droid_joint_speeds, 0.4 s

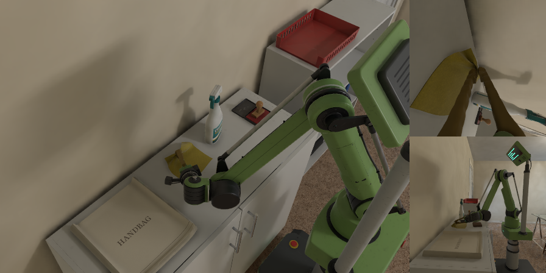R joints -44 31 146 -69 78 161, 686 295 45, 78 -51 -36, 43 2 90, 1. Torso joints 168. Camera -21 1006 1258, 43 -52 -74, -75 -66 4

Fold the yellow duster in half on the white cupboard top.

[-0.06, -0.06, 0.05, -0.09, 0.00, 0.09, 1.00, 0.000]
